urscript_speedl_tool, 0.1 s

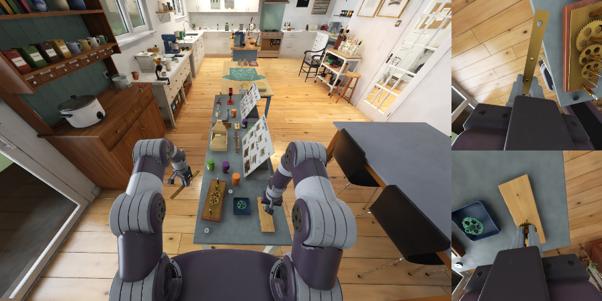R 226 786 367, 0 100 0, 99 0 -17, 11. L -231 744 492, 0 100 0, 83 0 -55, 18. Base. Camera 868, 0 70 72, 100 0 0

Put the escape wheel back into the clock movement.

speedl(in_tool([0.000, 0.000, 0.000, 0.00, 0.00, 0.00]), a=5) # right
rq_move(238) # right
speedl(in_tool([0.000, 0.000, 0.000, 0.00, 0.00, 0.00]), a=5) # left
rq_move(236) # left
set_base([0.000, 0.000, 0.00])
